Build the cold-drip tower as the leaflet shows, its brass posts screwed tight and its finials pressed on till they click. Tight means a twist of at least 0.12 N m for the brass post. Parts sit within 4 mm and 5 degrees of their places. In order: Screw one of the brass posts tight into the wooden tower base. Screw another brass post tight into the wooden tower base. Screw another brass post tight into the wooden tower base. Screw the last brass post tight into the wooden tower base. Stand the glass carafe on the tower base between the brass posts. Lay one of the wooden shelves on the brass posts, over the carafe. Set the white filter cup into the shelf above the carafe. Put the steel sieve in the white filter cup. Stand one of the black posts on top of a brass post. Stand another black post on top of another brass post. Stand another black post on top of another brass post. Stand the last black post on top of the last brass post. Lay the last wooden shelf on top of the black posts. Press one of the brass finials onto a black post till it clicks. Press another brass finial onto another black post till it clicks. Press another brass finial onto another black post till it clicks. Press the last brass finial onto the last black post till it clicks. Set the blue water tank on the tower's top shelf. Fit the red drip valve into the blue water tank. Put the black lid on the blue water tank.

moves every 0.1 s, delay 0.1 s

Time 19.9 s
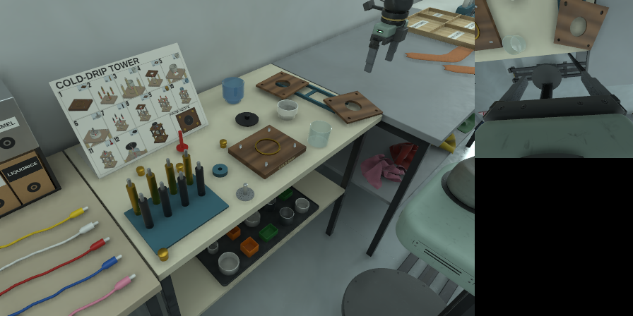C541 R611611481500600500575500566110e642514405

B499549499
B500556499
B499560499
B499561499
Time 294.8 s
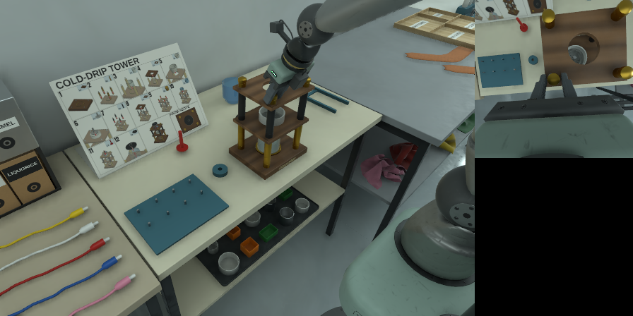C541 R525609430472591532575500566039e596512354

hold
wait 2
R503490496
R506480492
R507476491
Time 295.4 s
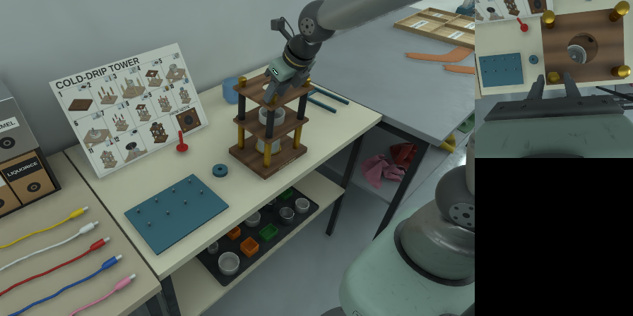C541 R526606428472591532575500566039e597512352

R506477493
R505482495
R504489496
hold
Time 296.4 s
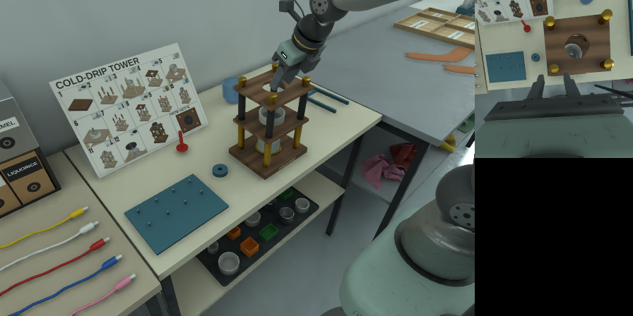C541 R529597425472591532575500566039e604511346

R502500501 B501461500
B500452500
B501451500
B501458500
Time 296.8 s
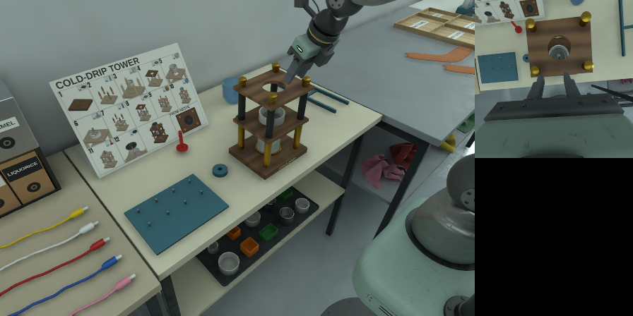C541 R540597435472591532575500566039e615511356

B500472500
B500489500
hold
hold
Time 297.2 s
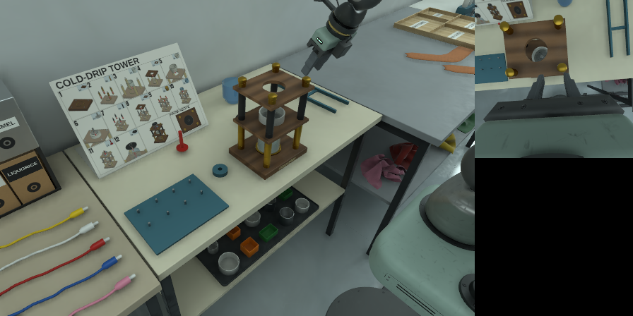C541 R551597444472591532575500566039e625511365

hold
hold
hold
R495498512501498502540
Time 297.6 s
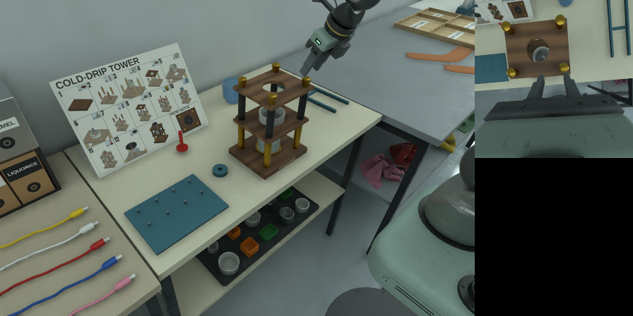C541 R550597444472591532575500566039e625511365

R490496526502496504540
R487495539504494505540
R485494546505492506540
R483496548505492507540
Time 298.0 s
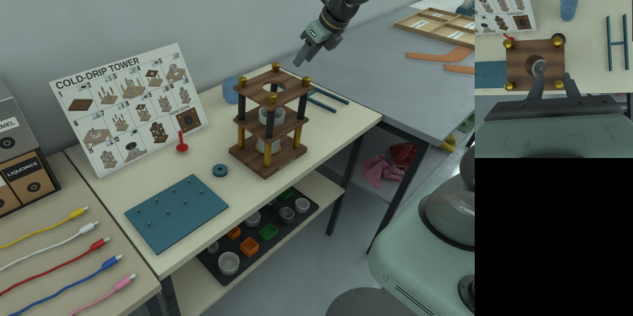C541 R545595457464587533570502571039e620512370

R481500549505492508540
R480504548505492508540
R479508549505492507531
R481514548505492507500
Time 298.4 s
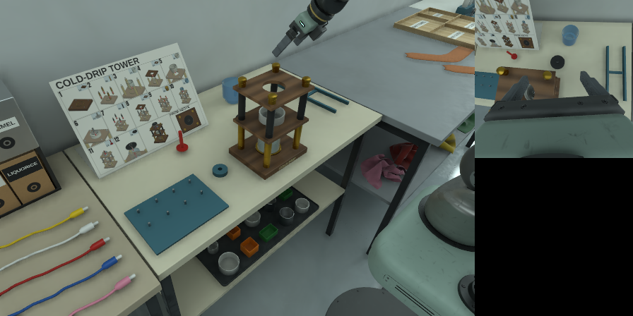C541 R536596478451580534560503580110e610515384

R483519546505492507500
R484525543505493507500
R484529540505493507500
R485533535504494506500
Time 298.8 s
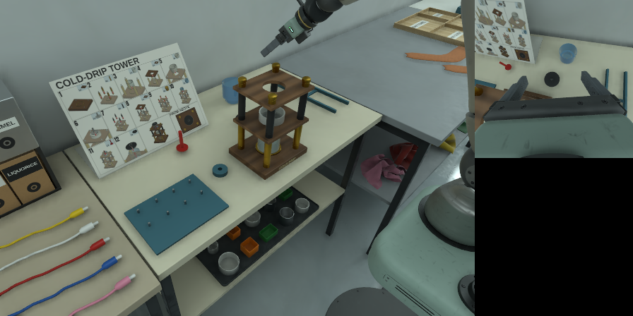C541 R529605498440573533550503586110e605524404

R486536531504495506500
R487539529504495506500
R489541529503494505500
R490541528503494505500
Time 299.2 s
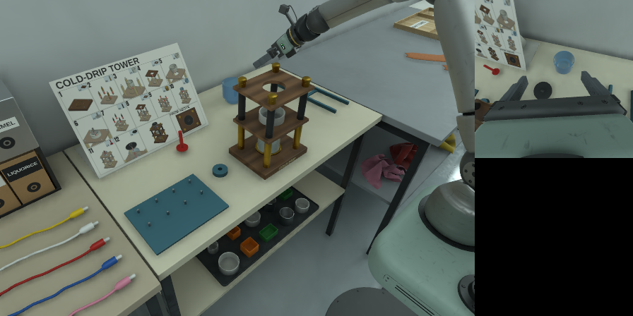C541 R523622513431566531542502591110e605538424

R489540526503495505500
R487539526503495505500
R483538525503496504500
R480532519502497503500
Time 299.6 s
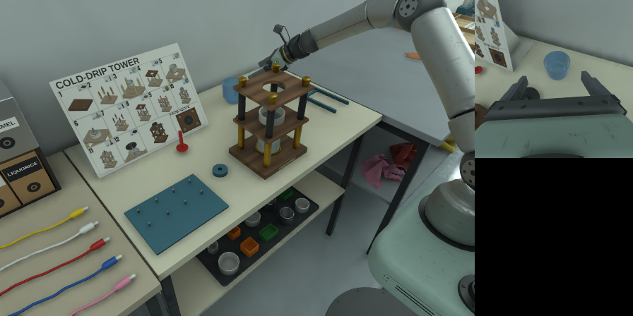C541 R518639525425560528535500594110e606558441

R480524511501498502500
R485515506
R491508504
R495502501
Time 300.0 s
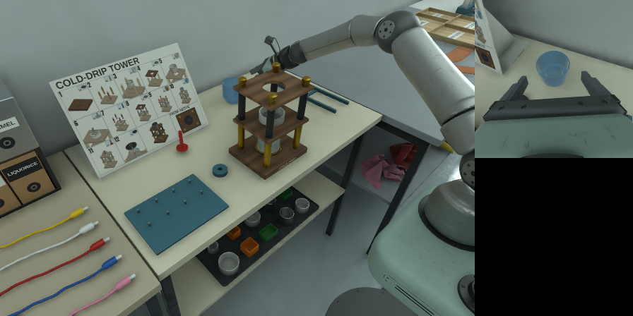C541 R510649530423558527532500595110e600574447

R498501500
hold
hold
hold
R493505503
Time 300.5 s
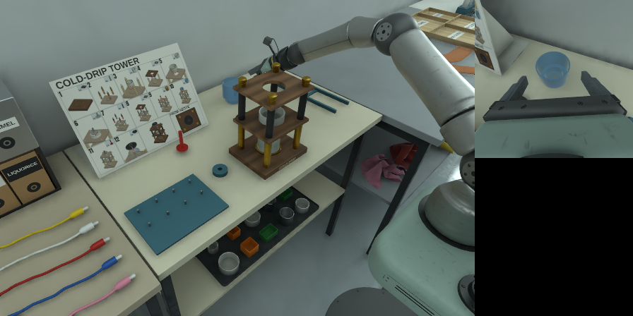C541 R510649530423558527533500595110e600574447

R485511506
R479517506500499501500
R478517507
R480515507
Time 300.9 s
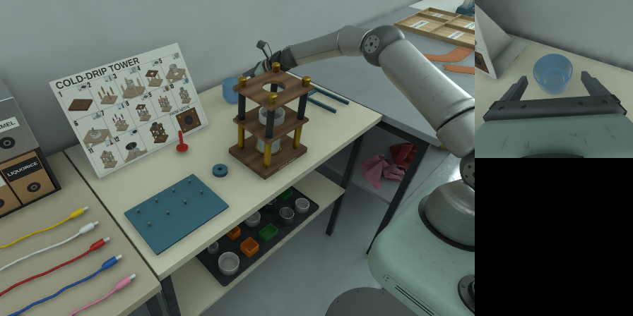C541 R503654532422557526532500595110e595582448

R483511505
R489507503
R493504502
R496501501
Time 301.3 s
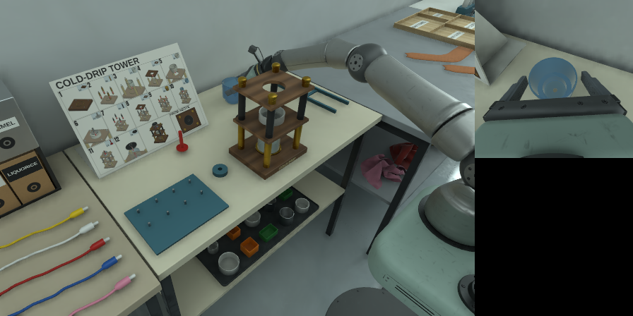C541 R496659534422557526532500595110e588593447

hold
R499500500
R499500500500500500466
R500500500
hold
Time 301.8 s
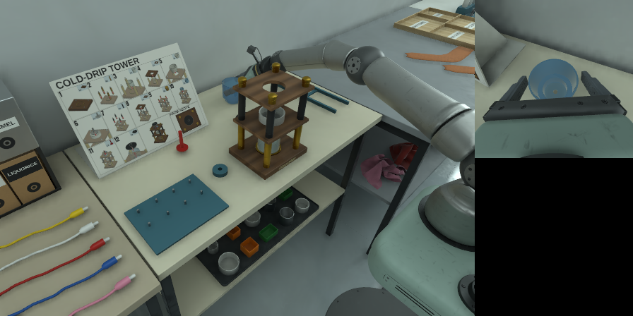C541 R496659535422557526532500595105e587595447

hold
hold
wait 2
R501489500
R501477499
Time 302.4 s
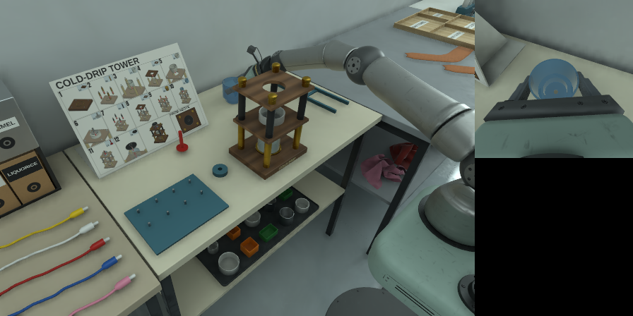C541 R496658535422557526532500595086e587594447

R503464494500501500500
R504457488500502500500
R507453480500503500500e510442485
R508456474500503500500
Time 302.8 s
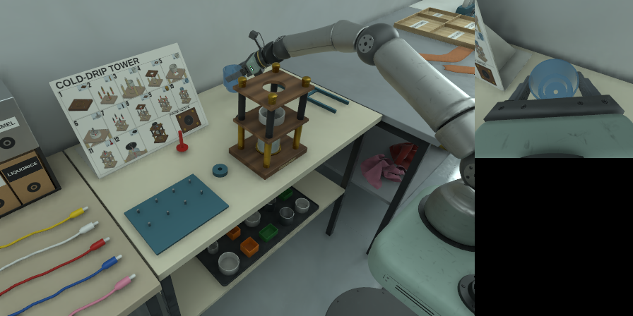C541 R497642531422556528534500594086e590580445

R510457472500503499500
R511457472500503499500
R510457473499503500500
R510456473499503500500
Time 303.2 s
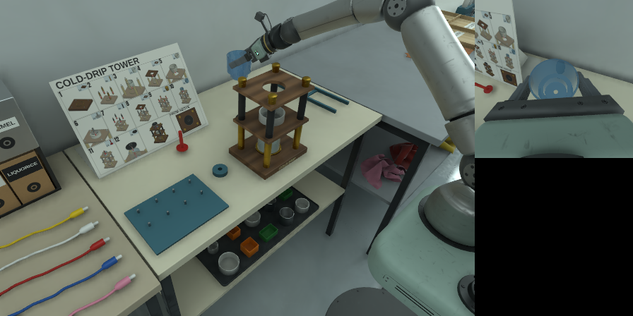C541 R502622519424557532539499592086e596555435

R510457472500503500500
R510460470500503500500
R511463467500504500500
R512464464500504500500
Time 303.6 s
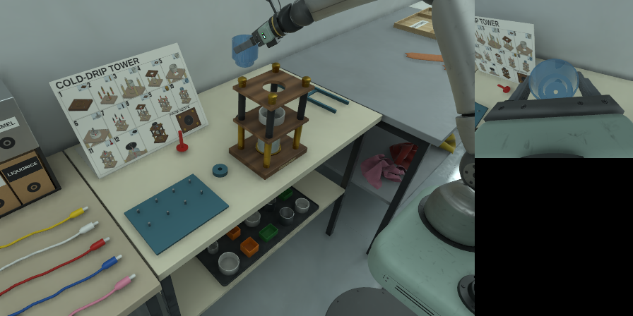C541 R507604506426557536544500590086e602537422

R513466462500504500500
R514470460499504500500
R515477457499505500500
R516484455500506499500
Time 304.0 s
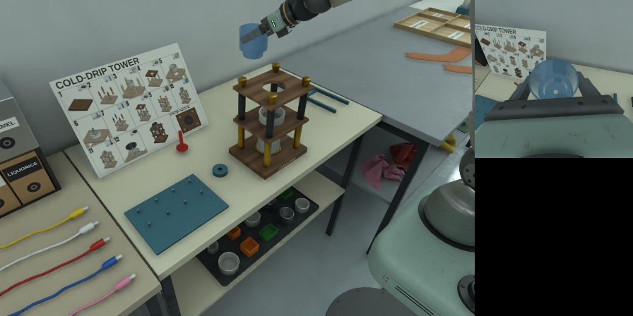C541 R514589486429556542551500586086e610520398

R517491454500506499500
R518497454499505500500
R517503453499505500500
R516507455500505500500
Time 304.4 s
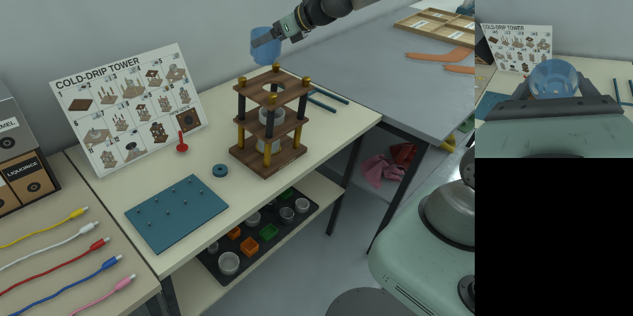C541 R521587468433557547557500582086e615514383

R511510468500504500500
R507512484
R503512491500501500500
R503510490
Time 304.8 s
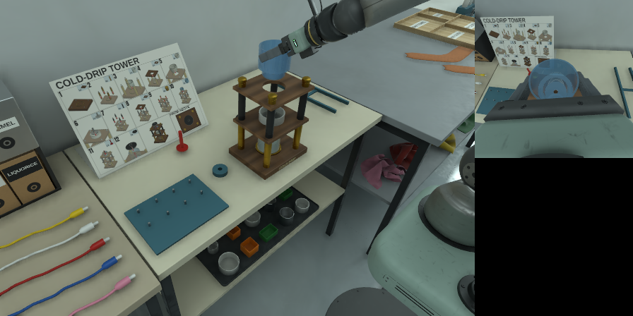C541 R525591456435557550561500579086e620512371

R502510492500501500500
R501510498
R500508501
hold
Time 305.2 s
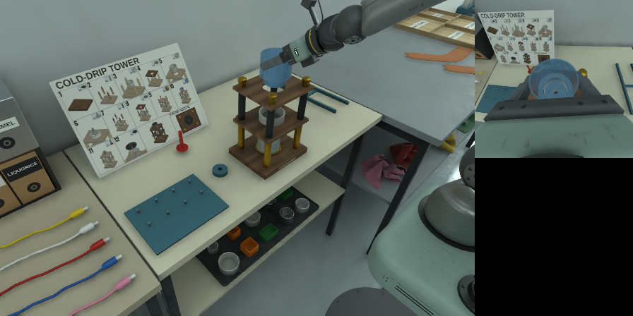C541 R526595453436558551562500578086e619512371

R500501500
hold
hold
hold
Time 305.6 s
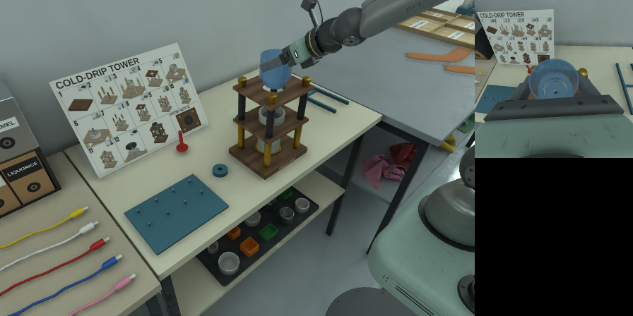C541 R526595453436557551562500578086e619512371

R500500500
R500502499
R500504499
R501505501
R500505500
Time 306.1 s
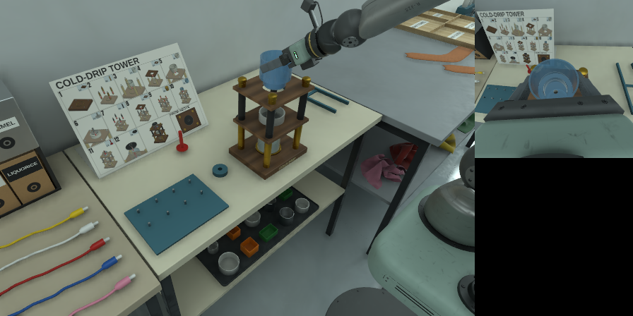C541 R526596453436557551562500578086e619512372

R500505500
R500504499
R500504500
R500500500
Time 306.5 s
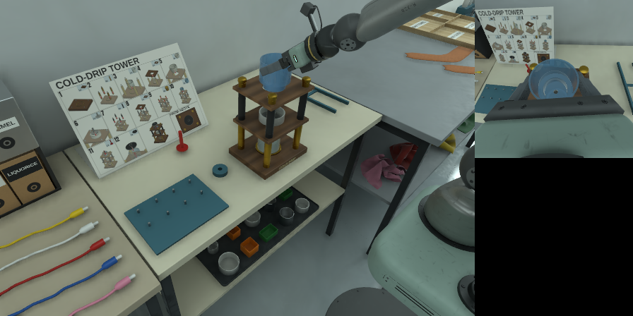C541 R526598453436557551562500578086e618512373

hold
hold
hold
hold
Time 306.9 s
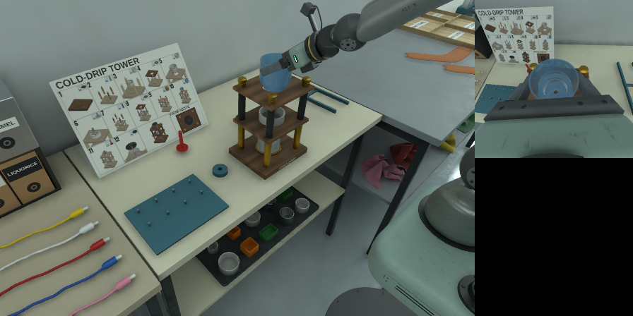C541 R526598453436557551562500578086e618512373

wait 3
R500499499
hold
R499500499
R499501500
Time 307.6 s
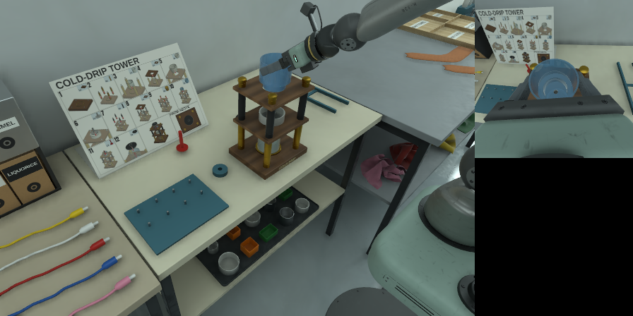C541 R526598453436557551562500578086e618512372

R499501500
R500502500
hold
R500503501500500499500
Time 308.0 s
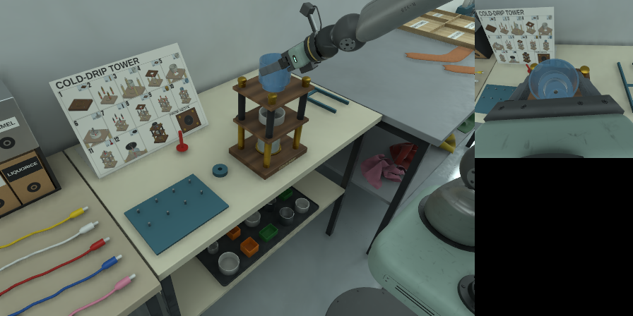C541 R526598453436557551562500578086e618512372

R501503501
R501505501
R500500501
hold
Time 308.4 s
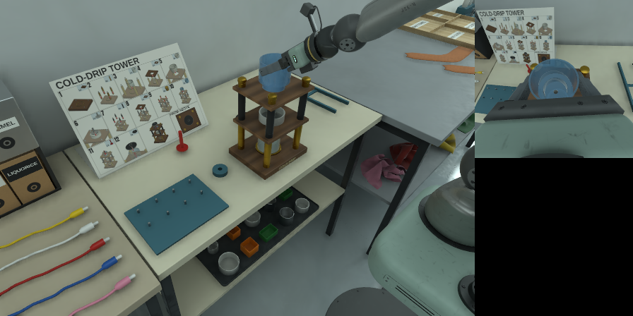C541 R526598453436557551562500578086e618512372

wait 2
R500500500
hold
R501500500
R502499500
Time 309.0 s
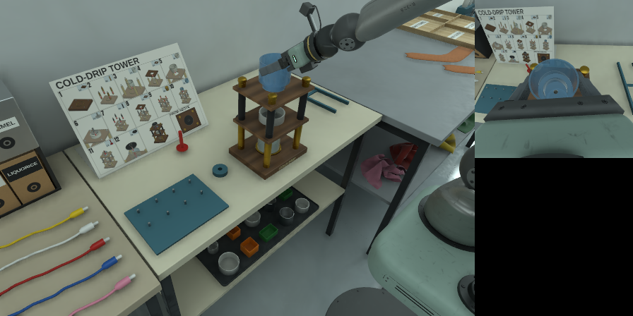C541 R526598453436558551562500578086e618512372

hold
R500500501
R500501501
R500501501
